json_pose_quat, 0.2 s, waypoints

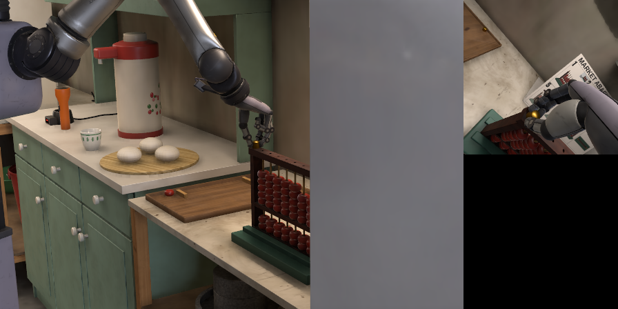R 280 -559 229, 0 0 -100, 91 -42 0, 8, tips 14 28 104, 20 47 105, 5 50 105, -8 36 47. Base. Camera -1053 -1509 628, 77 59 -25, 60 -80 -3
{"arm": {"position": [0.280, -0.559, 0.229], "rotation": [0.001, -0.844, -0.537, -0.001], "gripper": 0.008, "thumb": [0.014, 0.028, 0.104], "index": [0.020, 0.047, 0.105], "middle": [0.005, 0.050, 0.105], "ring": [-0.008, 0.036, 0.047]}, "base": [0.000, 0.000, 0.000]}

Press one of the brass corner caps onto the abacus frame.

{"arm": {"position": [0.279, -0.560, 0.233], "rotation": [0.000, -0.844, -0.536, -0.001], "gripper": 0.000, "thumb": [0.015, 0.031, 0.103], "index": [0.019, 0.045, 0.104], "middle": [0.005, 0.047, 0.103], "ring": [-0.008, 0.035, 0.050]}}
